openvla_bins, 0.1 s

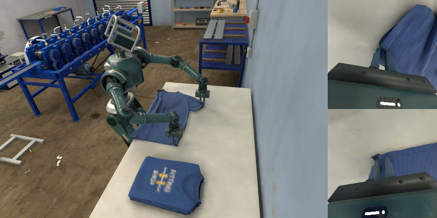R 74 222 1409, 6 81 58, -96 -11 26, 14. L 318 -44 1753, 8 82 57, -96 -10 27, 14. Base. Camera 1817, -7 -81 -58

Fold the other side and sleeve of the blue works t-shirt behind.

128 128 128 128 128 128 32 128 128 128 128 128 128 31 128 128 128
